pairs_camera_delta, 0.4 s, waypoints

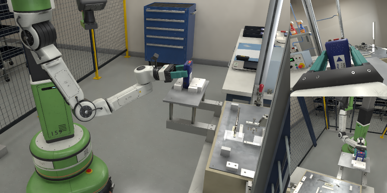R 190 -117 1169, 90 -4 -43, -37 43 -82, 72. Camera 515, -2 -89 -46

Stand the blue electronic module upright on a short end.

position x=+0 y=+0 z=+0 rotation rx=-0.1 ry=+0.1 rz=-0.1 grip=+21
